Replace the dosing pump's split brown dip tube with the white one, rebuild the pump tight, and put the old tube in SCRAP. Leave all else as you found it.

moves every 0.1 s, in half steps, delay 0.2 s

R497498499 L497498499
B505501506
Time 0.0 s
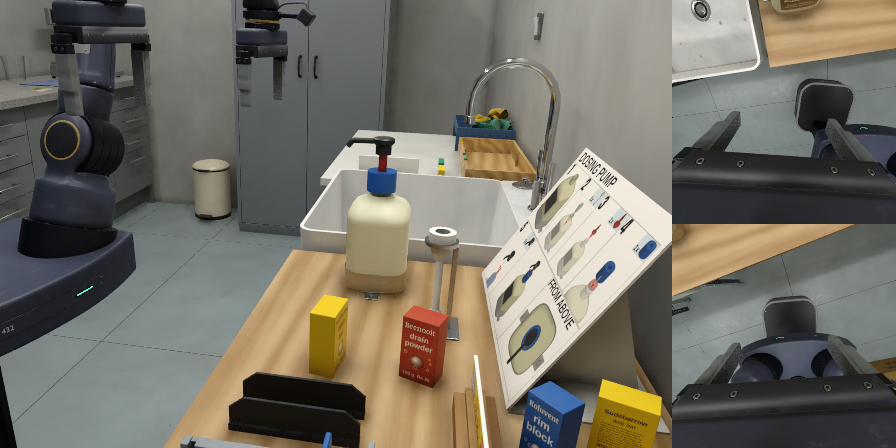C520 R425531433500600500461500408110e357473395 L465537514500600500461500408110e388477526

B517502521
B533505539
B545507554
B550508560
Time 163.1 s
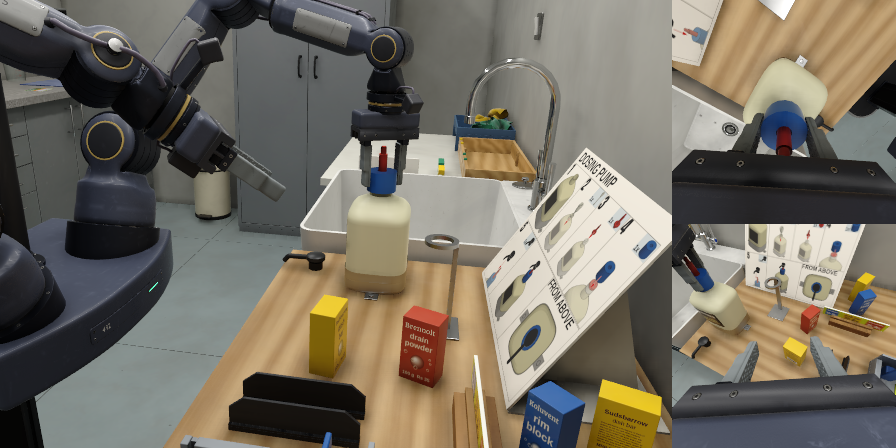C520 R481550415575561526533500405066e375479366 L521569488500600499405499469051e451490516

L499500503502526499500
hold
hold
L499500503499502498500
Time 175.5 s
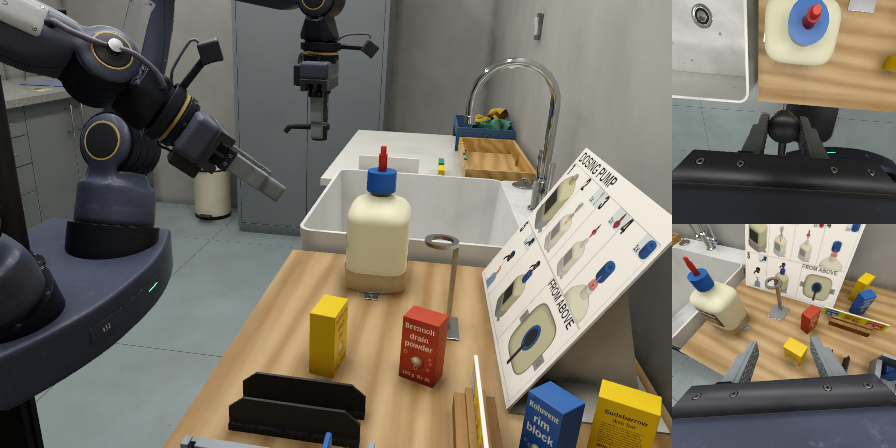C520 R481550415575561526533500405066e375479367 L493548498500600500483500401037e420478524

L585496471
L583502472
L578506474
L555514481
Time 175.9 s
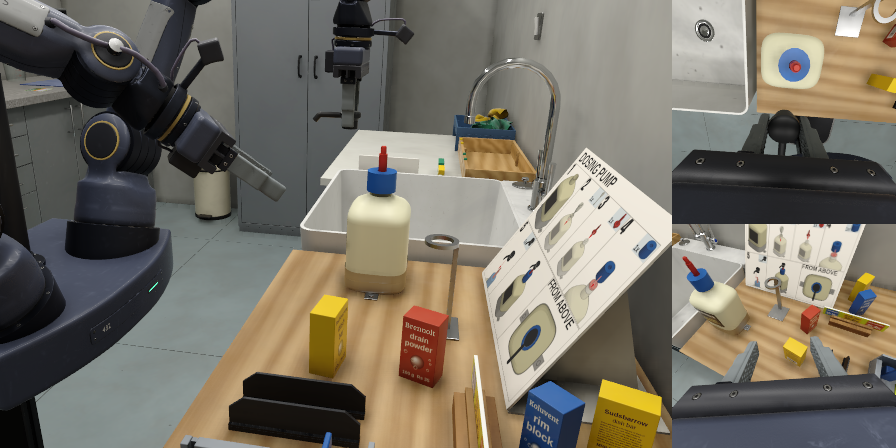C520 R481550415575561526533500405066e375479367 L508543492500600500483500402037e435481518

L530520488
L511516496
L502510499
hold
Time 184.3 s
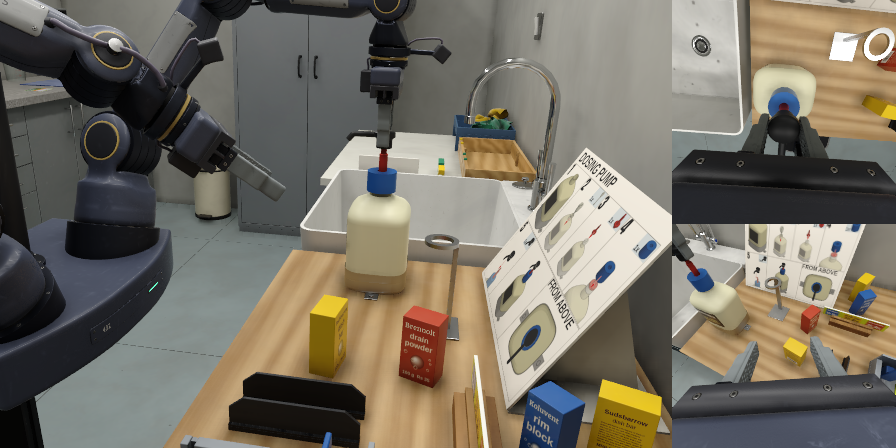C520 R481550415575561526533500405066e375479366 L521550488500600500483500402037e447487513

L497506499
L497506499
L496506501
L496506501
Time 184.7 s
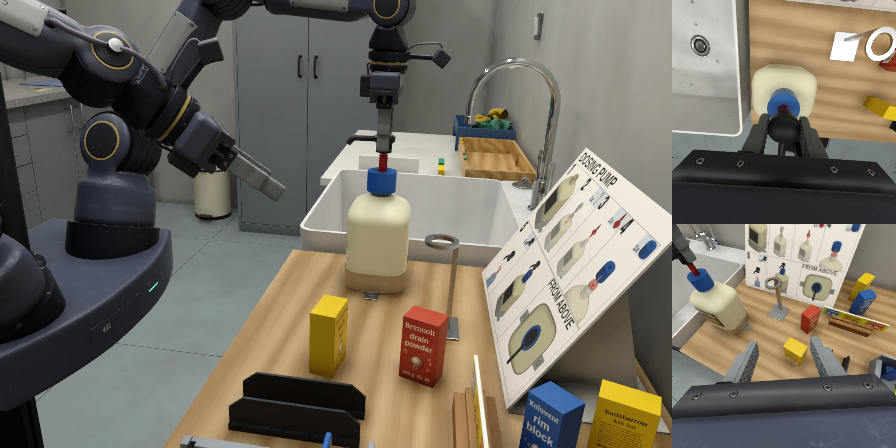C520 R481550415575561526533500405066e375479366 L521552488500600500483500401037e447487513

L498506501
L498508501
L498510501
L498512501
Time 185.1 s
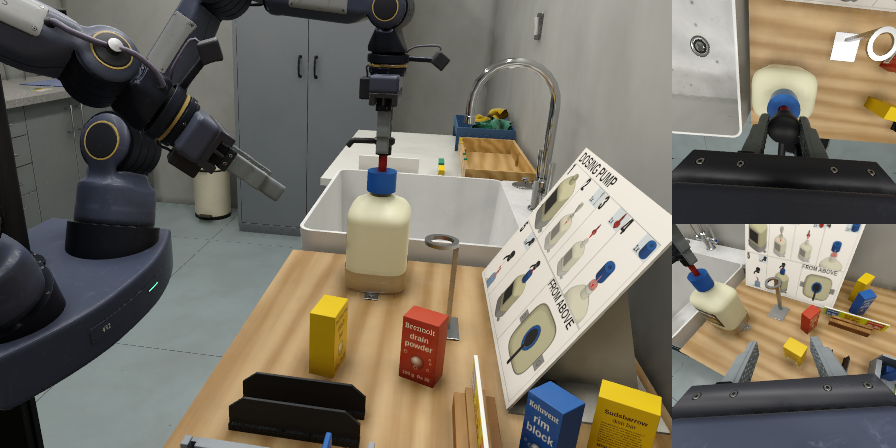C520 R481550415575561526533500405066e375479366 L521553488501600500483500401037e447487513

L498514501
L498518501
L498520501
hold
L498522501
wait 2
L498518501
L498514501
L498510501
L498508501
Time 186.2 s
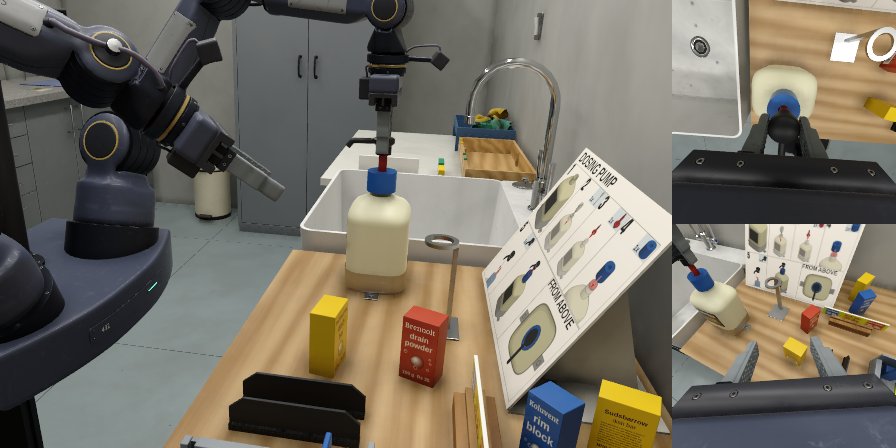C520 R481550415575561526533500405066e375479367 L521553488501600500483500401037e447487513

L498504501
L498502501
hold
hold
hold
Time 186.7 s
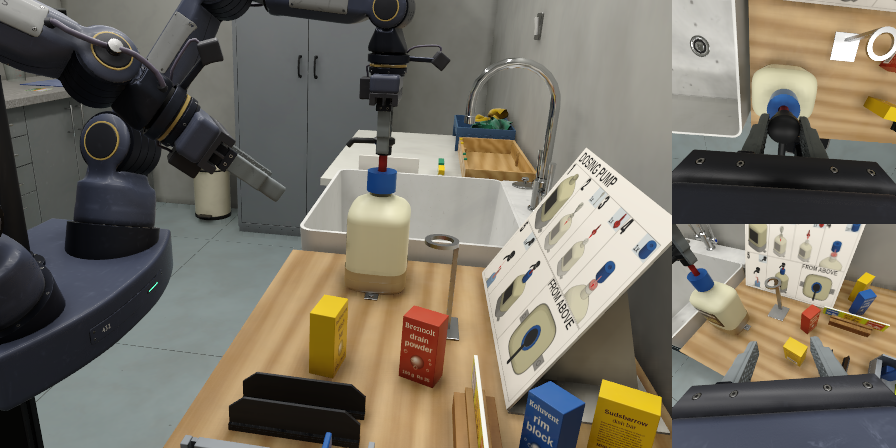C520 R481550415575561526533500405066e375479367 L521553488500600500483500401037e447487513

L498500501
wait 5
L496498501
hold
hold
hold
hold
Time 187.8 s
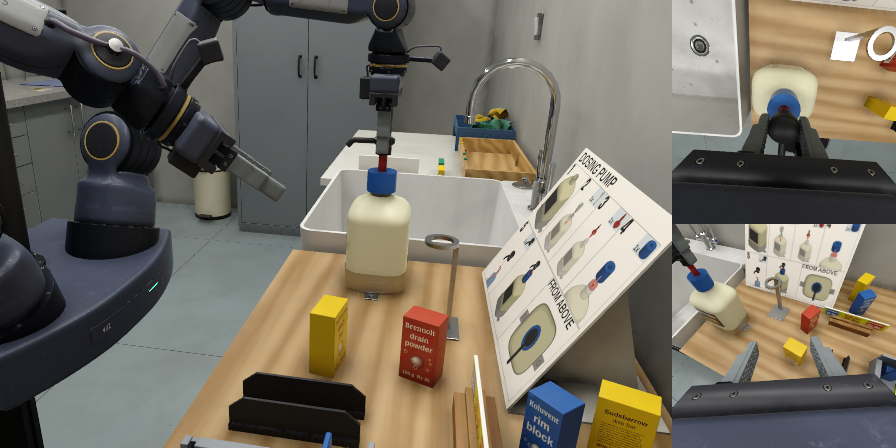C520 R481550415575561526533500405066e375479366 L521553488500600500483500402037e447487513

hold
hold
L498496501
hold
hold
L497498499
L497500499500500500529
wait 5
L498496501
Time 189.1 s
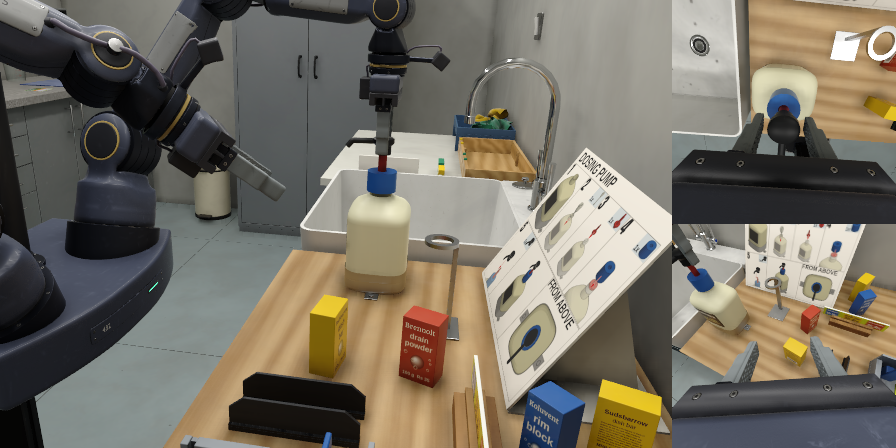C520 R481550415575561526533500405066e375479366 L521553488500600500483500401058e447487513

L498482501
L497462499
L496438500
L490426502500500500540
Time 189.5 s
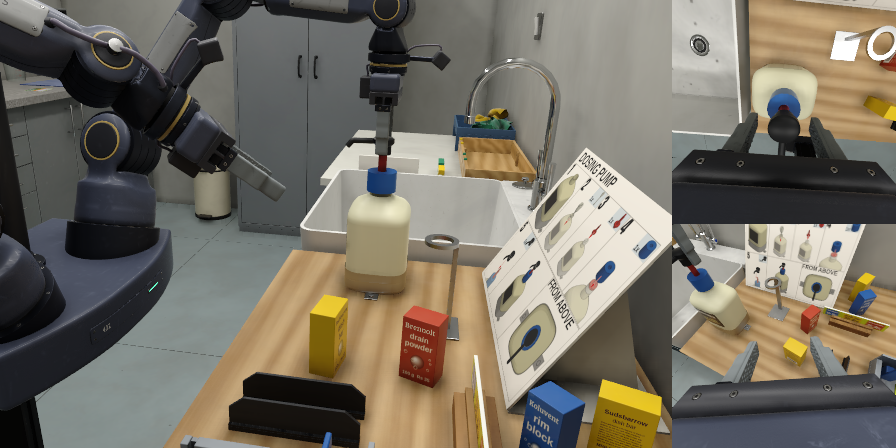C520 R481550415575561526533500405066e375479366 L521552488500600500483500401066e447487513

L468434511500500500540
L443450520500500500540
L424470525500500500540
L418484528500500500539
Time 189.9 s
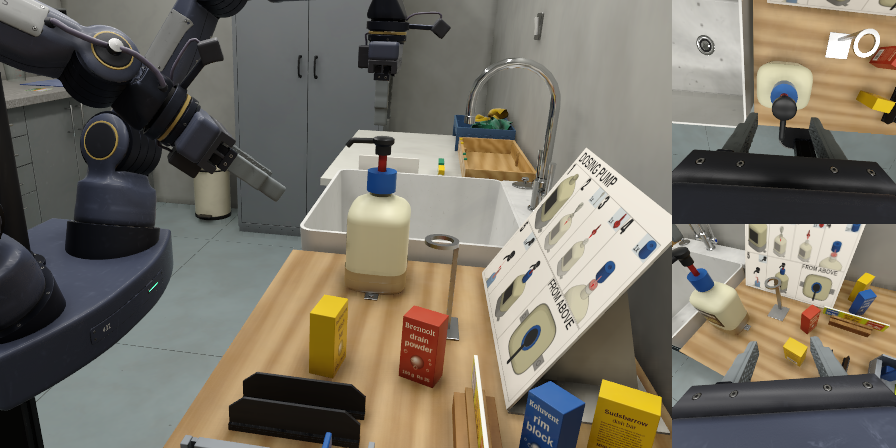C520 R481550415575561526533500405066e375479366 L519539488500600500483500401066e444485513

L417488528
L417488530
L417488530
L419490530
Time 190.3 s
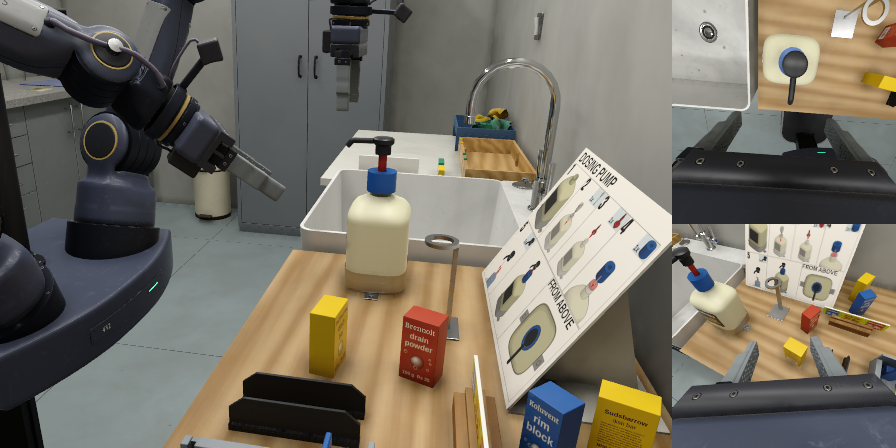C520 R481550415575561526533500405066e375479366 L503535494501600500483500401110e429479520

L421490529
L425490527
L434490524
L450492515
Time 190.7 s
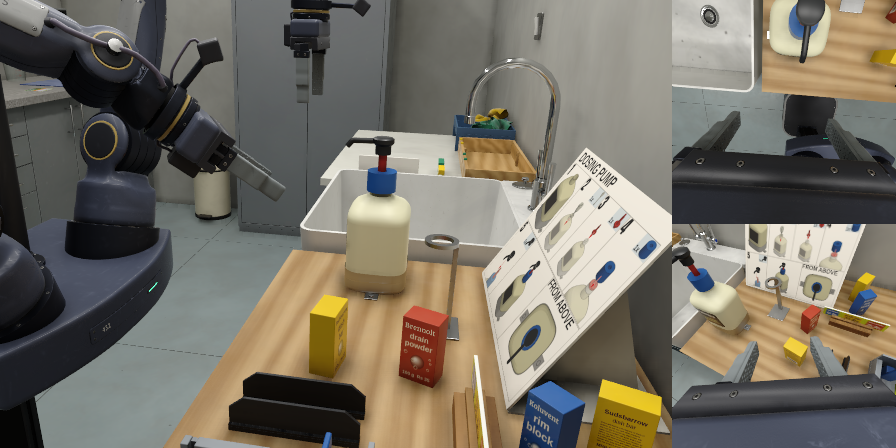C520 R481550415575561526533500405066e375479367 L486533500501600500483500402110e412477526

L472496507
hold
hold
hold
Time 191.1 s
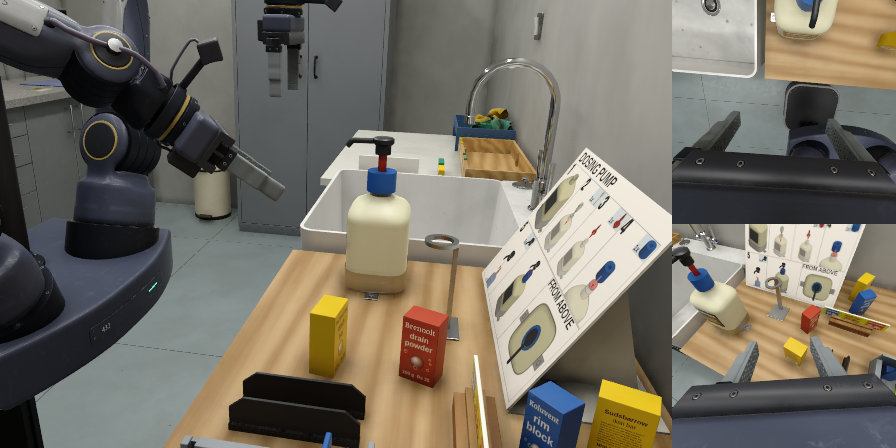C520 R481550415575561526533500405066e375479367 L476531503501600500483500401110e402478529

L498498501
hold
hold
hold
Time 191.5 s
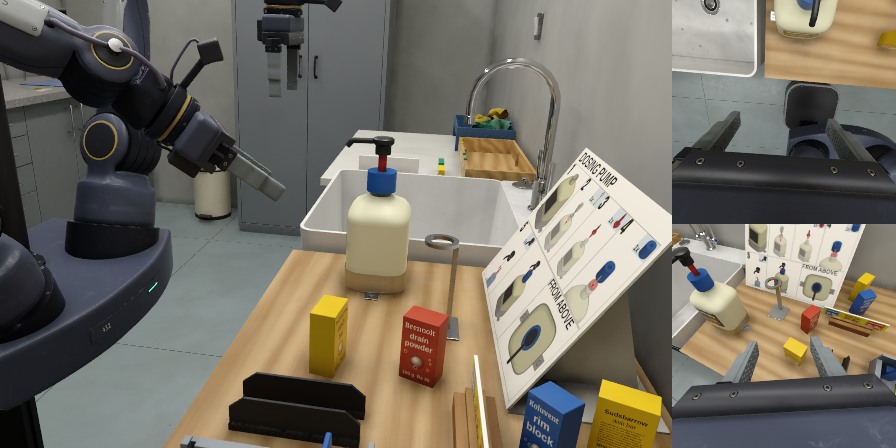C520 R481550415575561526533500405066e375479367 L476531503500600500483500402110e402478528

hold
hold
hold
hold
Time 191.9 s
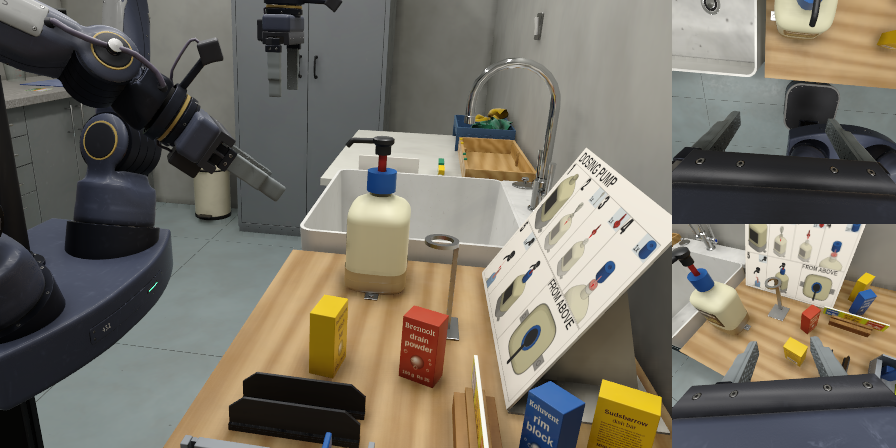C520 R481550415575561526533500405066e375479367 L476531504500600500483500401110e402478528

hold
hold
hold
hold
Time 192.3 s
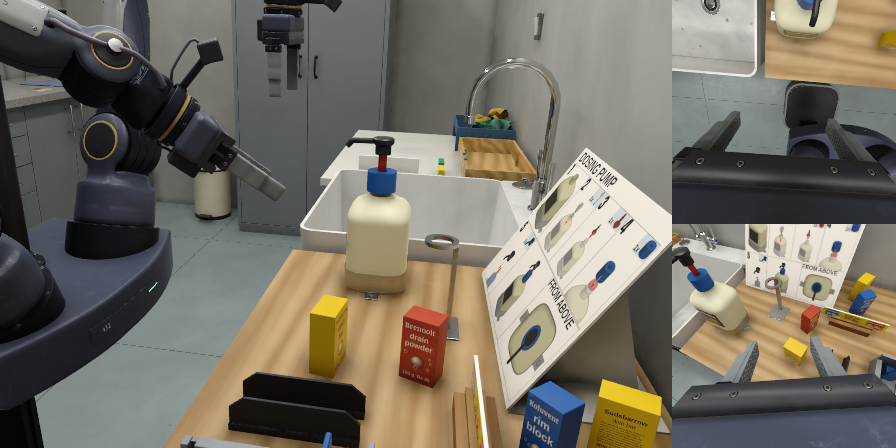C520 R481550415575561526533500405066e375479367 L476531504500600500483500401110e402478528

done
